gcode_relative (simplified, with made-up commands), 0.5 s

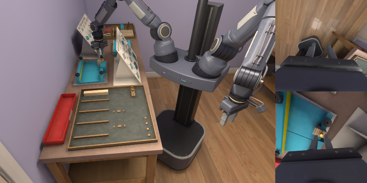R 269 -581 101, 0 0 -100, -98 20 0, 23. L 378 370 141, 0 0 -100, 91 -42 0, 39. Base. Camera 1025 400 713, -61 -50 -62, -64 77 0

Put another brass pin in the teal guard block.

T1 G91 G1 X63.5 Y70.9 Z14.6 A0.0 B-0.1 C-0.5 S25.7
